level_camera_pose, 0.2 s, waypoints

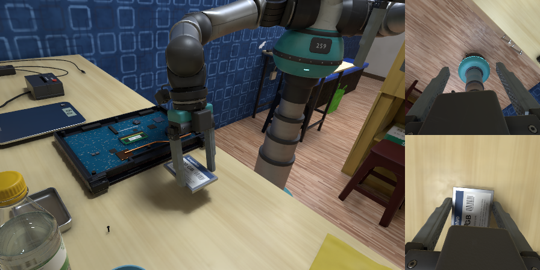R 21 333 397, 18 96 -21, -75 -1 -66, 69. L 353 95 472, 0 100 0, -100 0 5, 80. Camera 398, 5 52 85, 100 -10 0
R505583349518596479425499434069 L588524368500600500400500505080

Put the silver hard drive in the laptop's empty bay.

R504579350518596479425500434059
